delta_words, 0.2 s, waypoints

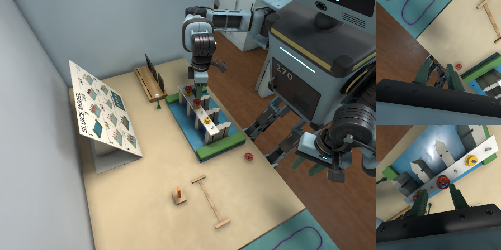R 51 559 607, -1 100 0, 4 0 -100, 48. L 348 529 251, 0 100 1, -87 0 49, 36. Base. Camera 757, 1 79 61, 100 -1 0

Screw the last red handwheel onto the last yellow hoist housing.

R right 2 up 12 away 41 tipaway 0 L left 6 down 5 away 12 ccw 16 B500500500
